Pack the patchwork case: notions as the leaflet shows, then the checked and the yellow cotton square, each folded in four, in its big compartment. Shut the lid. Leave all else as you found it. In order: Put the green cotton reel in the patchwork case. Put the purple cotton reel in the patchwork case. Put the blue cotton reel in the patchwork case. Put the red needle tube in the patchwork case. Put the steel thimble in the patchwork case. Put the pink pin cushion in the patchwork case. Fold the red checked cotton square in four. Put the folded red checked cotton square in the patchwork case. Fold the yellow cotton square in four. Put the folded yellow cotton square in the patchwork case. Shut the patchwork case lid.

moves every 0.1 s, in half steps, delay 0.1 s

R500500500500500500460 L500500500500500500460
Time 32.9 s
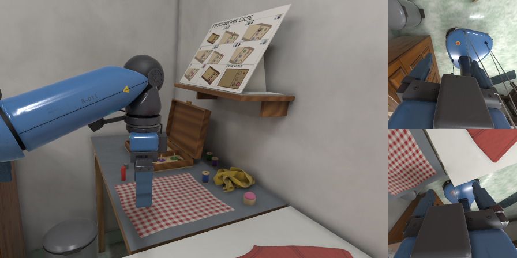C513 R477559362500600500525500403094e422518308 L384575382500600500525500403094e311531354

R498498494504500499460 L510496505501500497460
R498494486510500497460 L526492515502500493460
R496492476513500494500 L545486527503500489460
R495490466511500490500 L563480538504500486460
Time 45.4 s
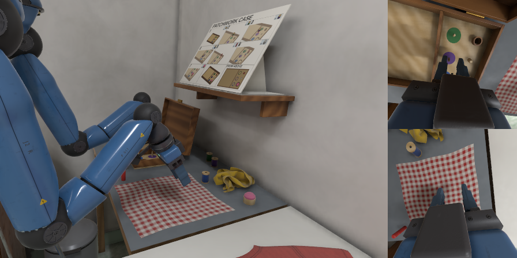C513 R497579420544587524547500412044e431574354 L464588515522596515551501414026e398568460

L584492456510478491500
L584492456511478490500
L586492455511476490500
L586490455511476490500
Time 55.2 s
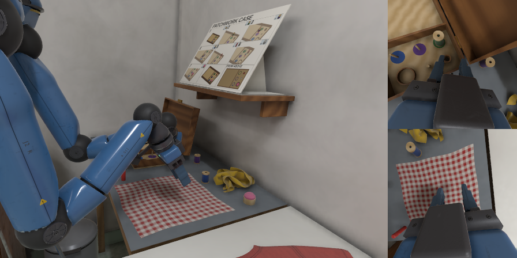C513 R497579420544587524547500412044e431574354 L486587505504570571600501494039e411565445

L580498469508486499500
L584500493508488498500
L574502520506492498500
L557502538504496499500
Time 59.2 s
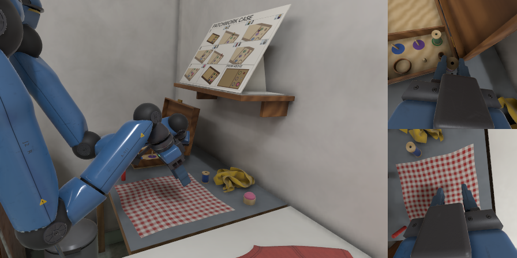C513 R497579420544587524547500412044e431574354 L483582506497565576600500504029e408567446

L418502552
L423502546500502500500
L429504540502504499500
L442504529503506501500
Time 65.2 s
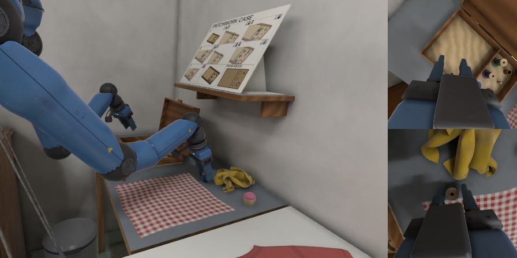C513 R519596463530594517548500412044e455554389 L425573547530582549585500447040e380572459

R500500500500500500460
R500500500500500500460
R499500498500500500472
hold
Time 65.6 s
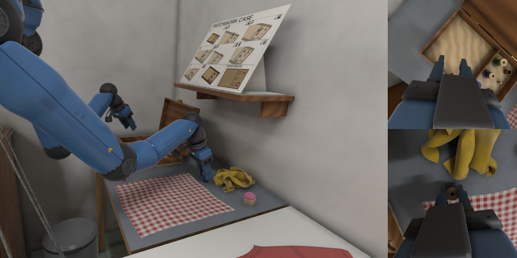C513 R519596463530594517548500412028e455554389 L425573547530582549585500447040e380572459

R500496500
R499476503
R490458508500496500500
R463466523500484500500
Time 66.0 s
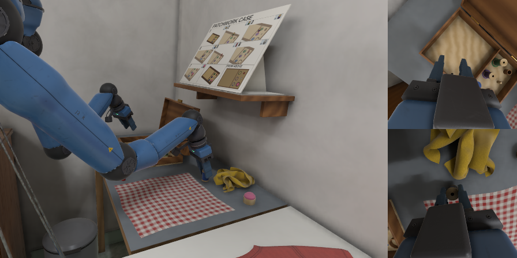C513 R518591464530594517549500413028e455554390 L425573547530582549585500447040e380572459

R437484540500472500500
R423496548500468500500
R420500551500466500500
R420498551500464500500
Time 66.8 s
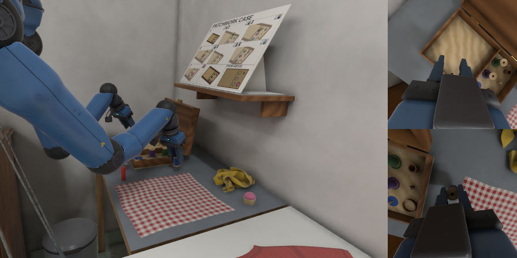C513 R484587486518594529586499448028e444553397 L425573546530582549585500447040e380572459

R421478560501466502500
R422480557500464500500
R423484555500464500500
R426490550501466502500
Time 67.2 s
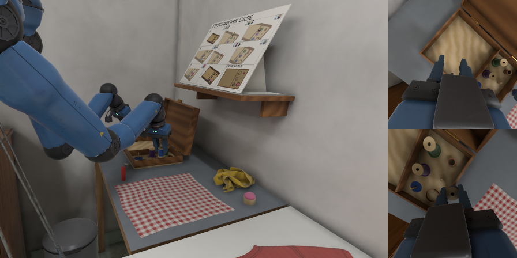C513 R467583499509594533596499474028e440547405 L425573547530582549585500447040e380572459

R426494545501466502500
R429502540500466500500
R432508535500466500500
R440510530502468499500
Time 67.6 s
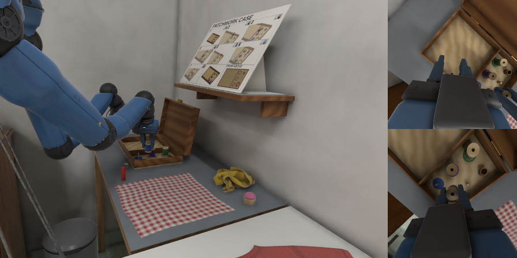C513 R451584508500594534600500500028e435542411 L425573547530582549585500447040e380572459

R449510525503474501500
R467506515501484502500
R482502508500490500500
R490502503
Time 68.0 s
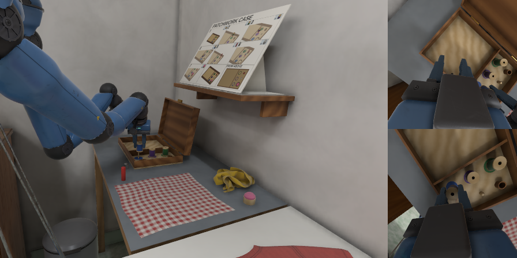C513 R443585512495594534599500514028e433539414 L425573547530582549585500447040e380572459

hold
hold
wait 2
R502502499
R500506500
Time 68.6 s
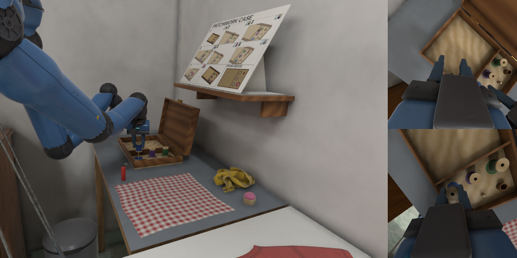C513 R442586512495594534599500515028e433539414 L425573547530582549585500447040e380572459

R498510501
R498510501
R500510500
R500510500
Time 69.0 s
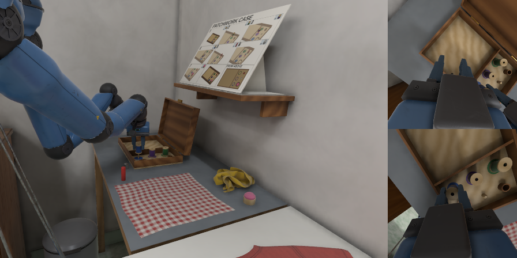C513 R442588513495594534599500515028e433539414 L425573547530582549585500447040e380572459

R499510498
R499510498
R500510500
R500510500
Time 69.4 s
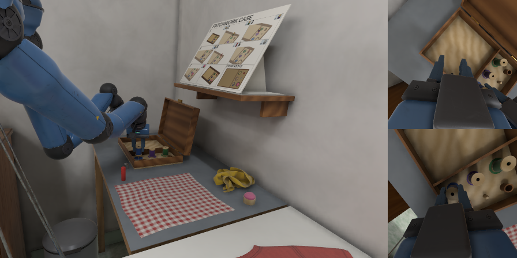C513 R442591512495594534599500515028e433539414 L425573547530582549585500447040e380572459

R500510500
R500512500
R500510500
R500510500
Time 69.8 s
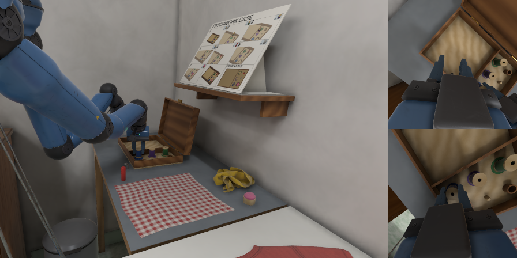C513 R442593513495594534599500515028e433539414 L425573547530582549585500447040e380572459

R499510498
R499506498
hold
hold
R500504500498500501511
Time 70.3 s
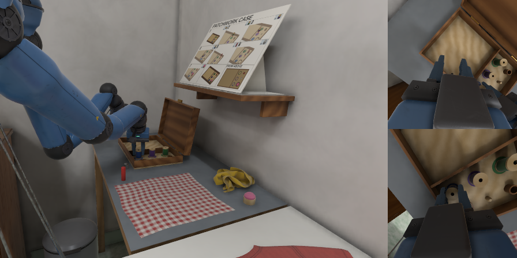C513 R442594513495594534599500515028e433539414 L425573546530582549585500447040e380572459

hold
R500504500500500500500
R500502500
R500492500
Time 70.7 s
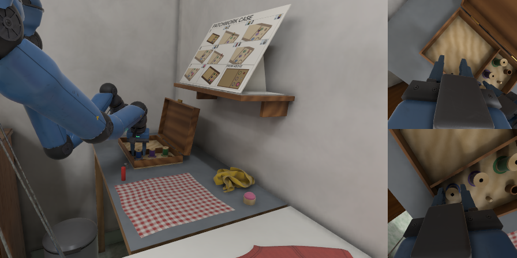C513 R442595513495594534599500515039e433539414 L425573547530582548585500447040e380572459

R501470496
R500456487
R495466466504504501500
R493482441507508502500
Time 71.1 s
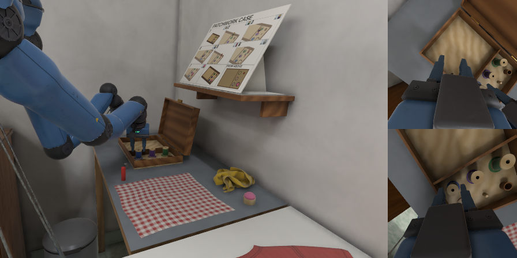C513 R442588509495593535599500513039e432544410 L425573547530582548585500447040e380572459

R493494416509510503500
R495498403509510501500
R496498398509510501500
R499494399509508501500
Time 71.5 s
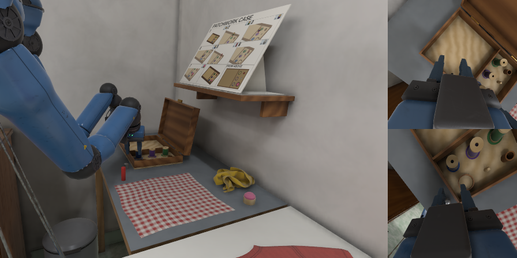C513 R441586489497590542600500506039e430561390 L425573546530582549585500447040e380572459

R499492401506508500500
R500492403506508500500
R499492406506508500500
R497492415506506500500
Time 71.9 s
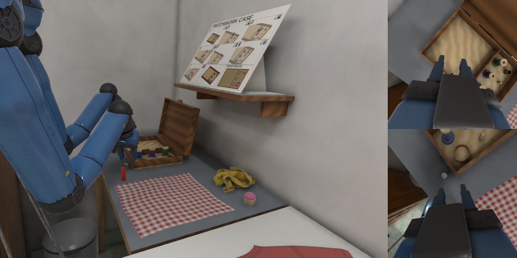C513 R441584467500588548600500500039e427571370 L425573547530582548585500447040e380572459

R497494438504504499500
R498498463502504499500
R499500484
hold
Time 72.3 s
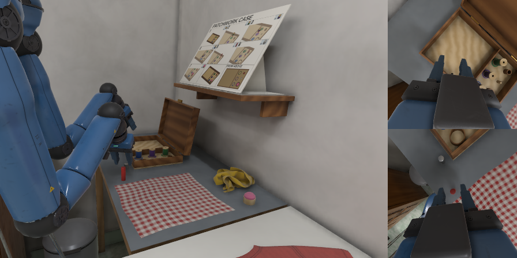C513 R441583457502587550600500497039e425573361 L425573546530582549585500447040e380572459

hold
hold
R499512503500500500491
R499526503
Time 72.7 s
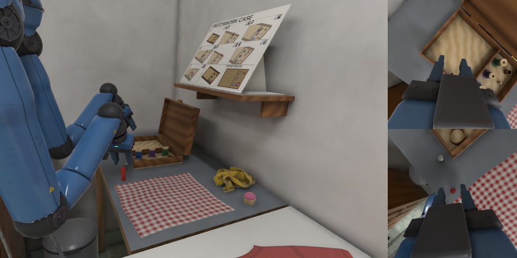C513 R441585458502587550600500497039e425573361 L425573546530582549585500447040e380572459

R499532503
R499532504
R499528503
R498520501
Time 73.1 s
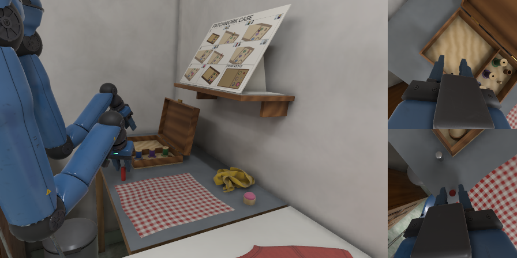C513 R440591459502587550600500497030e425574358 L425573547530582549585500447040e380572459

R500510500
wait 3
R500500500500500500470
hold
hold
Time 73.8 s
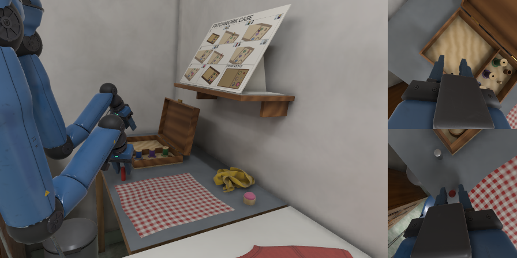C513 R440593459502587550600500497030e425574358 L425573547530582549585500447040e380572459

hold
hold
hold
hold
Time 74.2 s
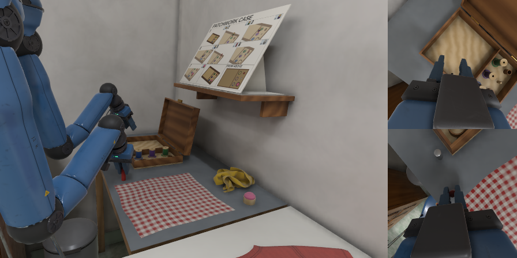C513 R440593459502587550600500497014e425574358 L425573547530582549585500447040e380572459

hold
R501486502
R501462504
R514454523500506500500
R532464553500514500500
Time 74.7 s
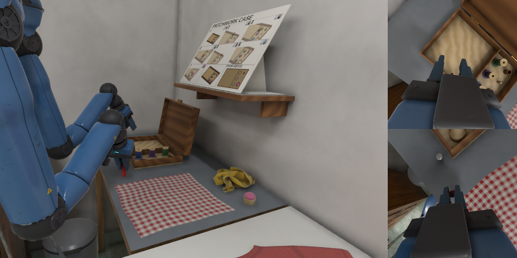C513 R442587461503587550600500495014e426573362 L425573546530582549585500447040e380572459

R546474576500518500500
R553482586501522497500
R556486587501526497500
R555486585502528499500
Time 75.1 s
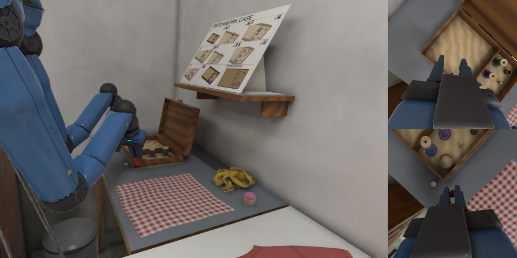C513 R453582479511587549598499479014e430566380 L425573547530582549585500447040e380572459

R559490584502530499500
R561494583500532500500
R562498581500534500500
R560504575500534500500
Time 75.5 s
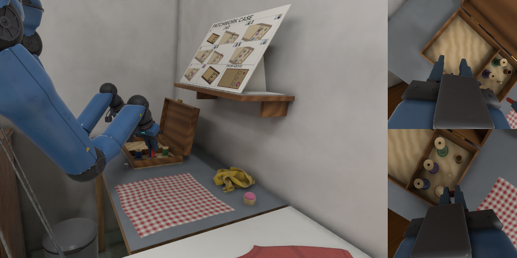C513 R466581498522587544590499456014e435555398 L425573546530582549585500447040e380572459

R558510567502532499500
R555516558502530499500
R546518544502524499500
R531514530502516499500
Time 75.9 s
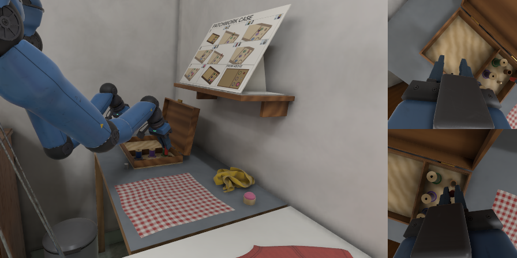C513 R478584511532587538578500437014e439540411 L425573547530582549585500447040e380572459

R518508515500510500500
R506502504
R500500500
hold
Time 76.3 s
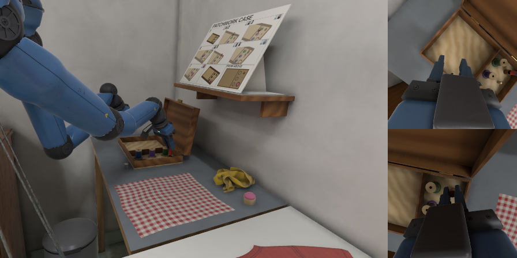C513 R480585513533587537575500434014e440537414 L425573546530582549585500447040e380572459

hold
hold
R500500500503500497500
R497500499510500492500
R492502496513500489500
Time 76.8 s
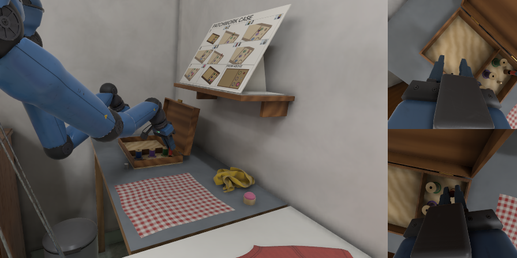C513 R480585513535585540575500434014e439539412 L425573547530582549585500447040e380572459

R492500496513500487500
R495502497513500489500
R497504497513500489500
R497506497511500490500
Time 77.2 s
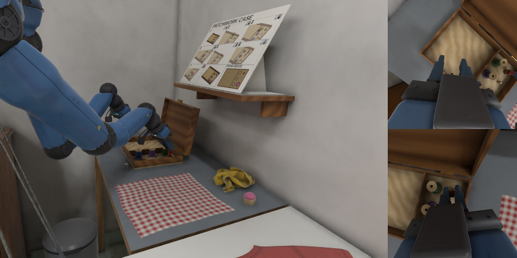C513 R479586512542577548575500434014e436547406 L425573547530582549585500447040e380572459

R499506496
R499504496
R499504498
R497506499
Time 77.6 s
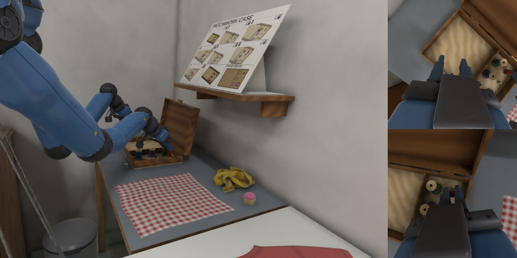C513 R479587512544574551575500434014e435549404 L425573547530582549585500447040e380572459

R497506499495500504500
R500508500492500507500
R502510499487500511500
R503512501483500514500
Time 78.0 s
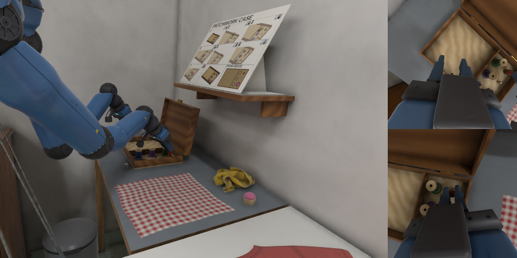C513 R479587512542578547575500434014e436546407 L425573546530582549585500447040e380572459

R501512504483500514500
R501508502485500513500
R501506502489500512500
R500508500
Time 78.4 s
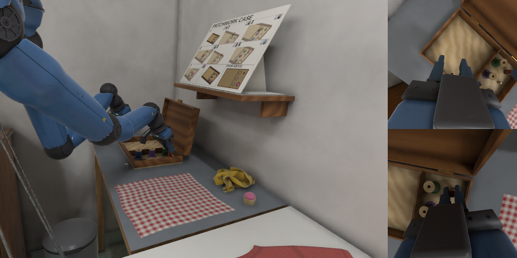C513 R480589513534586538575500434014e440538413 L425573547530582549585500447040e380572459

R499510498
R497512499
R497510499498500501500
hold
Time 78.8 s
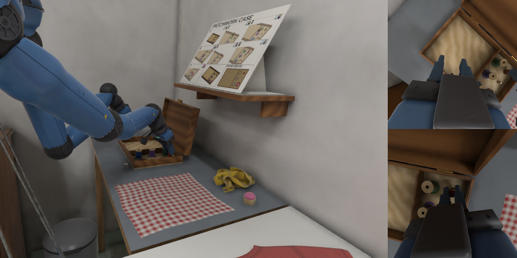C513 R480591513534586538575500434014e440537414 L425573547530582549585500447040e380572459

hold
R500500500500500500500
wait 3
R500500500500500500511 L501500497500500500493
L504506480499504503500
R500496500 L508512460497510505500
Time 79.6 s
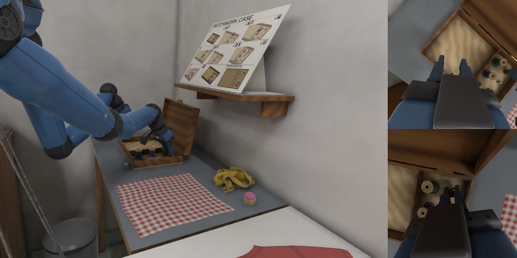C513 R480591513534586537575500434014e440537414 L425573545530582548584500446040e380572458

R497478497 L510518436496516506500
R500456494501500502500 L514522415494520506500
R515454480497500503500 L516526406492522507500
R535464465495500504500 L517526404490522509500
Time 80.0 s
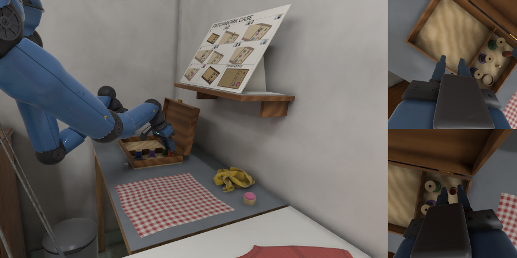C513 R481584511533587537575500434025e441538413 L428578528532586540576502435033e377574448

R557486450492500507500 L518528401490524509500
R574504436490500509500 L518528401492524509500
R575510427492500509500 L516528402492522507500
R572508424494500506500 L516528402490522508500
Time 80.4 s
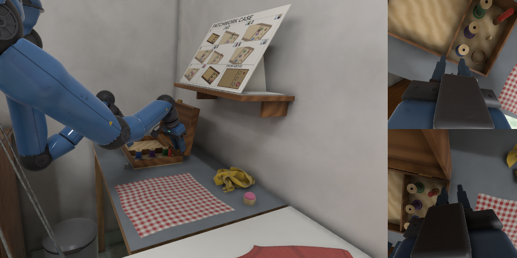C513 R495583498527591532575501434025e449543406 L432585506532590529563502423033e370575437

R567508421495500504500 L516526406490522508500
R567506421494500502500 L514526413492522507500
R566504419 L511520431494518506500
R566502417496500501500 L508512453495512504500
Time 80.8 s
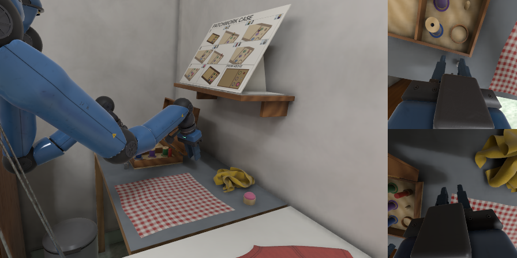C513 R511585480525592529575500434025e455549397 L435590487530593519550501414033e364575432

R564504418 L504508473496506501500
R564502420496500501500 L502504487498502501500
R564504418
R564504418497500503500
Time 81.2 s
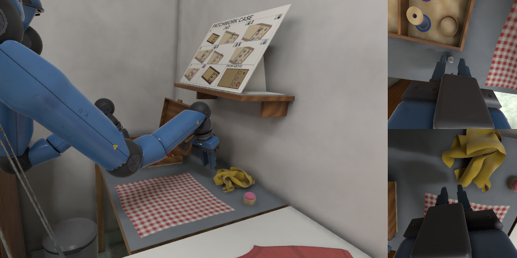C513 R525585462524593527575499434025e461552388 L436591483530594517548500412033e362575431

R566506417495500504500
R567504421495502504500
R569506421492502507500
R568508425490500508500
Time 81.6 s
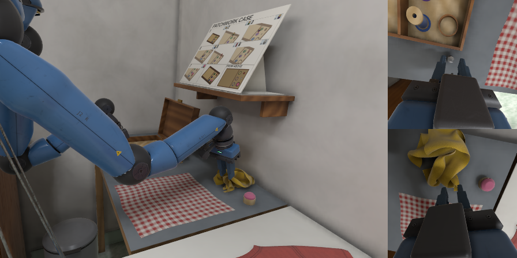C513 R540587443520595522575500434025e469551381 L436591483530594516548500412033e362575431

R567510436489500510500
R560510447487500513500
R542506461490500509500
R524504477493500504500
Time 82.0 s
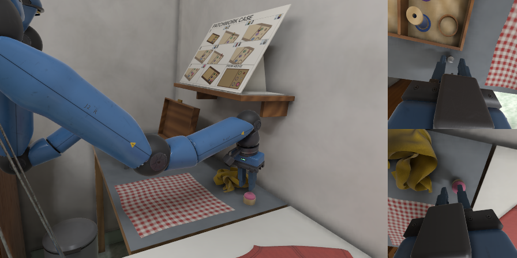C513 R553589431512598515575500434025e479543380 L436591483530594516548500412033e362575431

R510502491
hold
hold
hold
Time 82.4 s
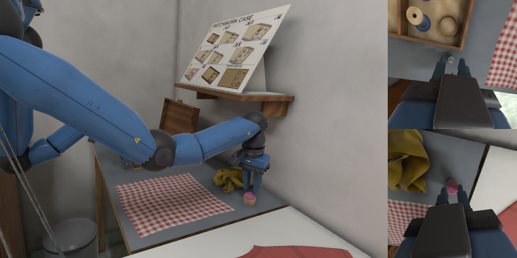C513 R554589430512598513575500434025e481542380 L436591483530594516548500412033e362575431

L500516500
L501532502
R500498500 L499534504
L499528504
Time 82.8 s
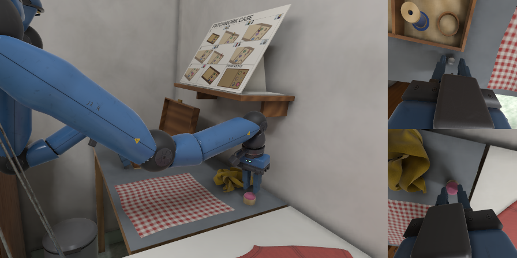C513 R554589430512598513575500434025e481542380 L436597484530594516548500412033e361574429

L501516502
R500500500501500502500
hold
hold
